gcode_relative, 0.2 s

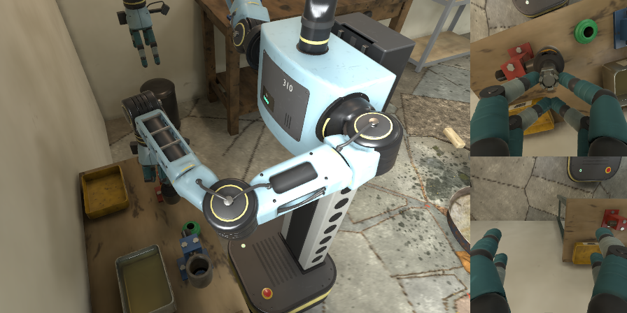R 353 -408 334, 0 0 -100, 0 100 0, 112, tips 19 -66 131, 19 66 131, -19 66 131, -19 -66 131. L 428 -64 158, 0 0 -100, 33 94 0, 19, tips 18 18 130, 19 -17 130, -19 -2 128, -19 9 129. Base. Camera 457 494 778, -28 -63 -72, -91 41 0

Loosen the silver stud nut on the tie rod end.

T2 G91 G1 X0.0 Y0.0 Z0.0 A0.0 B0.0 C0.0 S4.0
